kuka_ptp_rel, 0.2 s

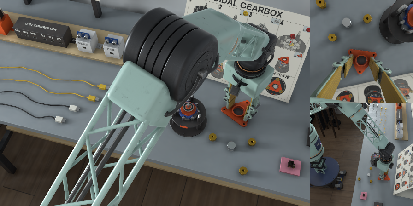R joints 22 54 83 0 42 5, 867 -343 31, 0 0 -100, 46 89 0, 60. Torso joints 165. Camera 158 -328 1204, 48 19 -86, 29 -96 -6

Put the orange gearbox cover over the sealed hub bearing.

PTP_REL {A1 0.00, A2 0.01, A3 -0.02, A4 0.00, A5 0.04, A6 0.50}
GRIP(31.6)
